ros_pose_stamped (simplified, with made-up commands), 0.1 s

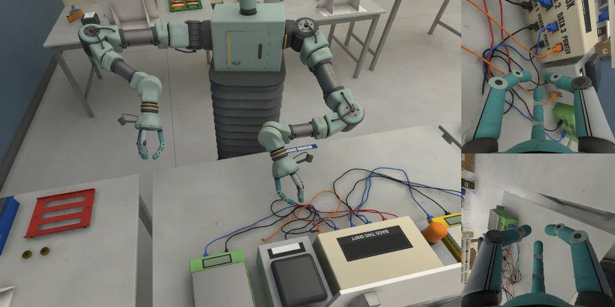R 502 -335 224, 74 0 -67, -67 0 -74, 27, tips 0 -21 146, 19 11 147, -18 11 147. L 593 190 127, 68 41 -61, 52 32 80, 26, tips 0 21 146, 18 -10 147, -19 -10 147. Base. Camera 1107 27 934, -66 -8 -75, -7 100 -4
right_pose: {position: {x: 0.5023, y: -0.3350, z: 0.2235}, orientation: {x: -0.647, y: 0.646, z: -0.286, w: 0.286}}
right_gripper: {position: 0.0269}
right_thumb: {thumb_x: 0.0000, thumb_y: -0.0214, thumb_z: 0.1463}
right_index: {index_x: 0.0186, index_y: 0.0108, index_z: 0.1468}
right_middle: {middle_x: -0.0184, middle_y: 0.0109, middle_z: 0.1468}
left_pose: {position: {x: 0.5930, y: 0.1899, z: 0.1274}, orientation: {x: 0.439, y: 0.781, z: 0.385, w: 0.221}}
left_gripper: {position: 0.0265}
left_thumb: {thumb_x: 0.0000, thumb_y: 0.0214, thumb_z: 0.1462}
left_index: {index_x: 0.0184, index_y: -0.0103, index_z: 0.1467}
left_middle: {middle_x: -0.0185, middle_y: -0.0104, middle_z: 0.1467}
base: {forward: 0.0000, left: 0.0000, turn_left: 0.000}

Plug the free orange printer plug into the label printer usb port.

right_pose: {position: {x: 0.5023, y: -0.3351, z: 0.2234}, orientation: {x: -0.647, y: 0.646, z: -0.287, w: 0.286}}
left_pose: {position: {x: 0.5766, y: 0.2566, z: 0.1271}, orientation: {x: 0.385, y: 0.807, z: 0.404, w: 0.190}}
left_gripper: {position: 0.0264}
left_thumb: {thumb_x: 0.0000, thumb_y: 0.0216, thumb_z: 0.1462}
left_index: {index_x: 0.0183, index_y: -0.0103, index_z: 0.1467}
left_middle: {middle_x: -0.0188, middle_y: -0.0099, middle_z: 0.1468}
